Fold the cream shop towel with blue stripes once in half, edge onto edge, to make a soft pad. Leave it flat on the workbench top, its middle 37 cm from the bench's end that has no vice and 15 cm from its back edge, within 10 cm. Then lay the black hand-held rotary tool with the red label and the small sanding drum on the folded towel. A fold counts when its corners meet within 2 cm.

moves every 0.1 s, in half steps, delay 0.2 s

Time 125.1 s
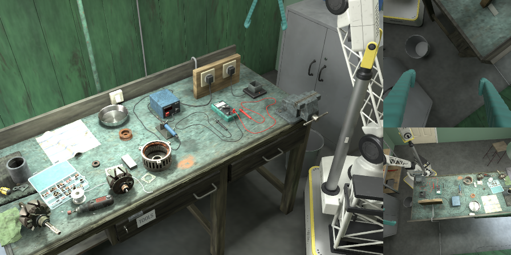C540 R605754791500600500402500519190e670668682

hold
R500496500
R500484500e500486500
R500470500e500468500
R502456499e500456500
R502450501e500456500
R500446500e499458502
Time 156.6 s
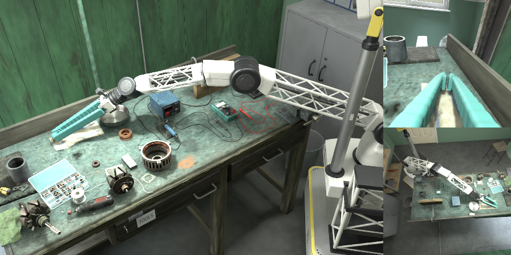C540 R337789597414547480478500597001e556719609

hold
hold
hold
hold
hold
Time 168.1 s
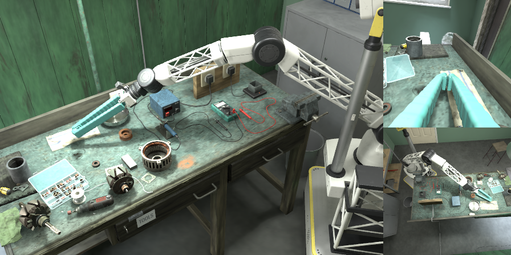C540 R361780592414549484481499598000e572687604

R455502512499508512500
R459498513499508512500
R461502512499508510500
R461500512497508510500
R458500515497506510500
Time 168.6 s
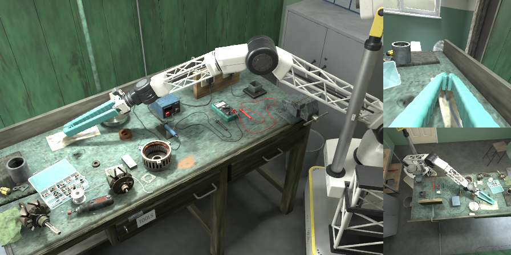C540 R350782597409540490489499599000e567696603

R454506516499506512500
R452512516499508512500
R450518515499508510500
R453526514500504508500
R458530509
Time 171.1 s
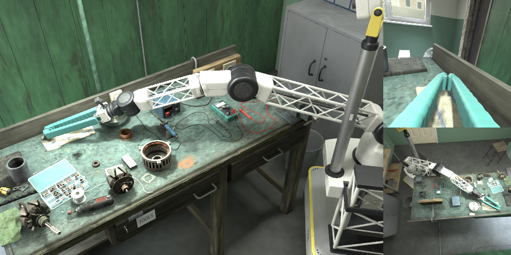C540 R327786601406534493493499600000e556719603

R612486477503480474500
R612496477502480471500
R594508476503482474500
R561532484503488480500
R527558491499492487500
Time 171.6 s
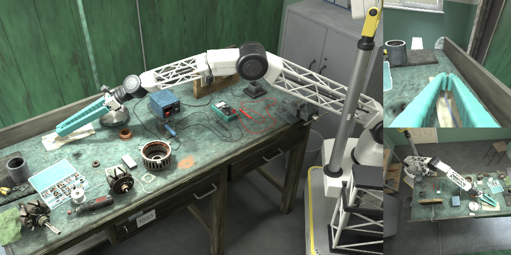C540 R348782596415550484480499598000e568694606

R501572496
R498566501
R504514499
hold
R506504500501500498500
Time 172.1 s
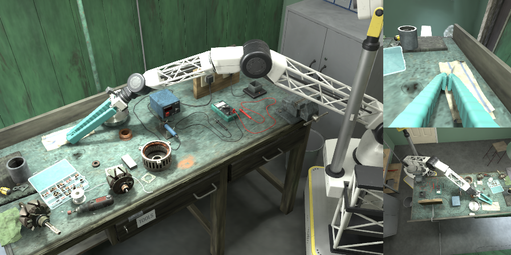C540 R354791594419555480476500597000e566698607

hold
hold
hold
hold
hold
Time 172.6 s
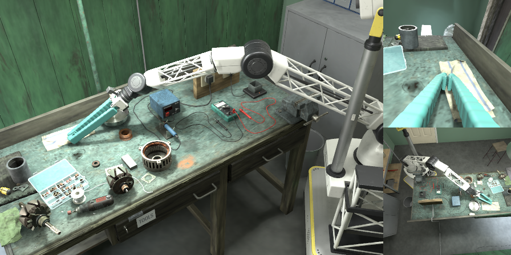C540 R355791594420556480476500597000e565700608

hold
R504492501
R505480504
R509462511
R512454524501500498500
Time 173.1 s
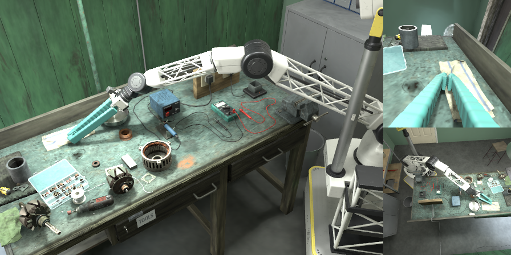C540 R356789595420556480476500597000e565699608

R515464550502500492500
R513482572503500488500
R510498584504500487500
R507506585502500486500
R509502573503500490500
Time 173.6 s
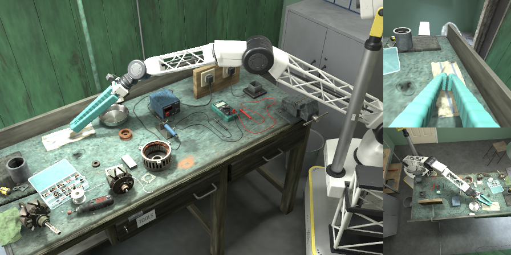C540 R358784611425563482476500597000e565700615

R512512560503500490500
R511520534502500494500
R514526518502500494500
R518526509502500494500
R523518508502500494500
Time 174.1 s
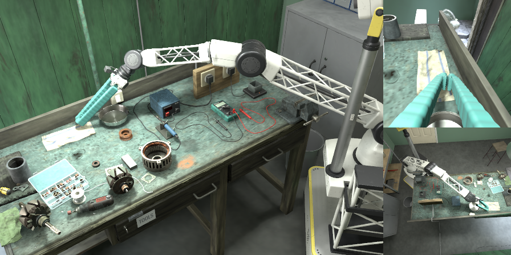C540 R360790622430569482476500597000e563707622

R529508506504500493500
R534506505503500490500
R532502503502500492500
R526494505502500494500
R513476497500500500500
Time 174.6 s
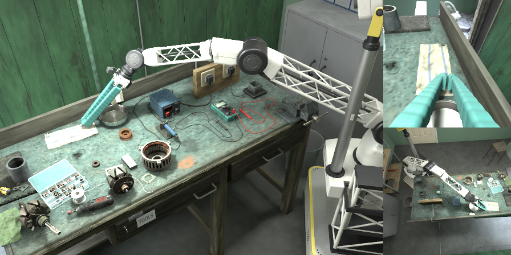C540 R367791624433573483476500597000e565703622

R499462489498500508500
R483458464496500513500
R471464440496500515500
R465480426496500515500
R462490427496500513500
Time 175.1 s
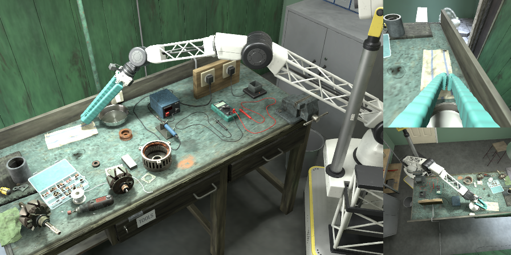C540 R365783617428567482476500597000e568696619

R463498438497500512500
R470498450497500510500
R482492462497500510500
R491490473
hold
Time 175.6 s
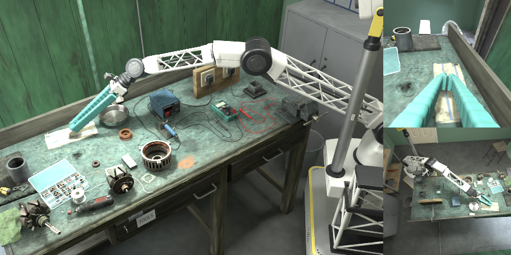C540 R356783602423561481476500597000e566699611

hold
R504494499499500502500
hold
hold
R489508501501502504500
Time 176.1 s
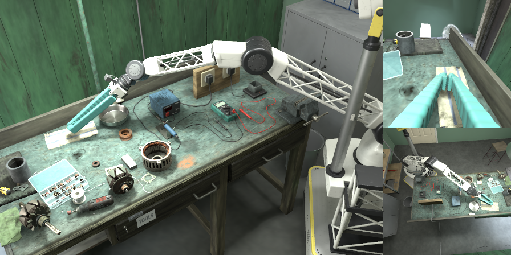C540 R357780600421559480476500597000e566698611

R482510503500504506500
R479500502499506512500
R473494501498508516500
R468494502497510518500
R464496502499510518500
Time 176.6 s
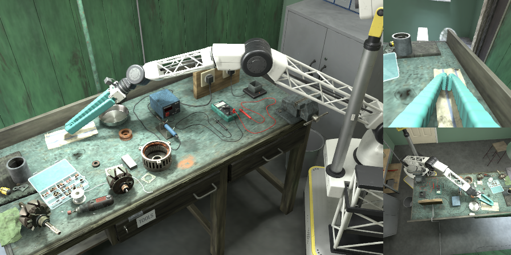C540 R350782601416552484480499598000e565699609

R468500503499510518500
R475504501498508514500
R482500503499506510500
R486494504500506508500
R489492501500504508500
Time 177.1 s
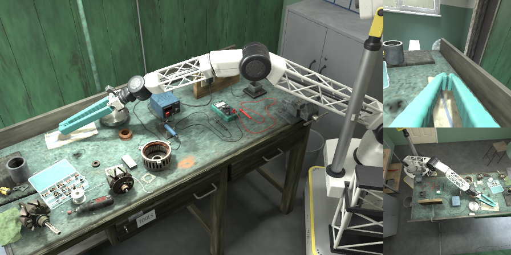C540 R344783602410542488487499599000e563703607

R488492499500504508500
R488494499500504508500
R487500501500504508500
R487502503498504508500
R484502500498504508500
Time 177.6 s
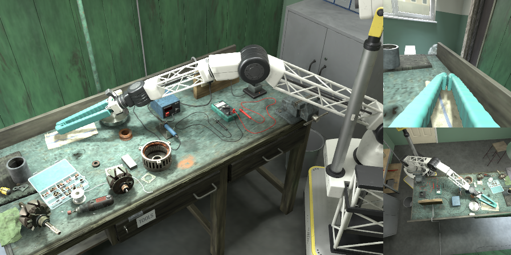C540 R341782602407536492491499600000e562705605

R483502501500504506500
R484498504500504506500
R487494503500504508500
R488492499500504508500
R489494501500504508500
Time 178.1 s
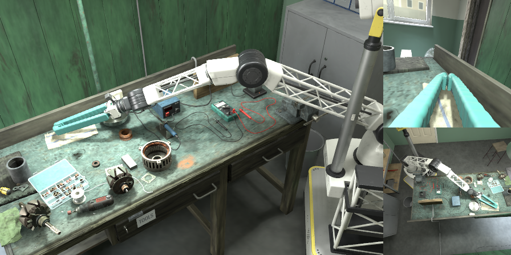C540 R337783602405531494494499600000e560709604

R488494505498506508500
R478498506497506510500
R465502507499504512500
R460510508499502510500
R465516507
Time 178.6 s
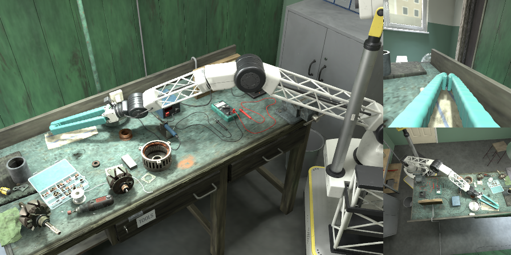C540 R332783603403524497497500600000e556717602

R475510501
R485502500499502504500
R498490499
hold
hold
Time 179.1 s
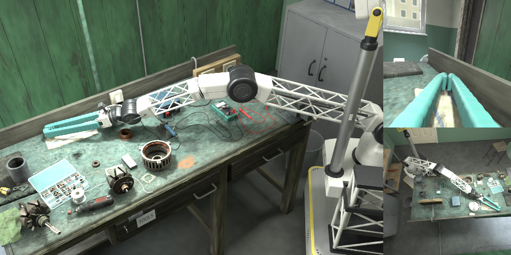C540 R324789604403523498498501600000e553725602

R514482496
hold
R509498498496502501500
hold
R496514499496500499500
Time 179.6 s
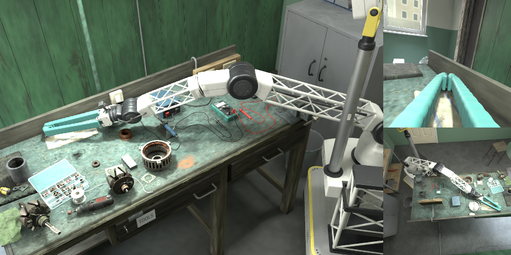C540 R326784604402521498498498600000e555721602

R487526501497498497500
R481536501503498497500
R481534501503498497500
R482532499
R487512503500500500500
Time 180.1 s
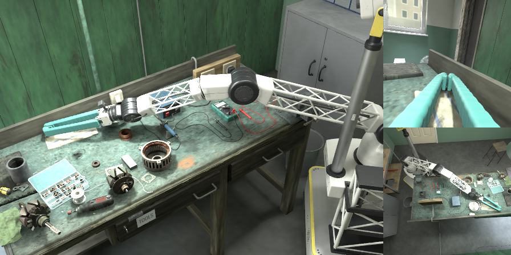C540 R323789604403524497497499600000e551732603

R494500498500500500500
R499504498
R496506499500500500500
R494508498
hold
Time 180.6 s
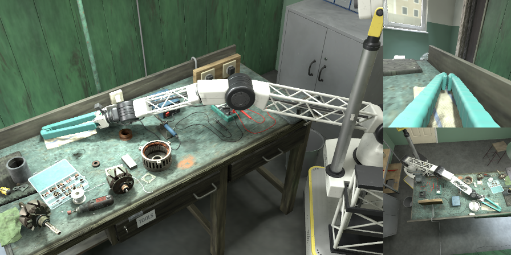C540 R320791604403525497497499600000e549738603

R496508501
hold
hold
hold
R501502498500498500500
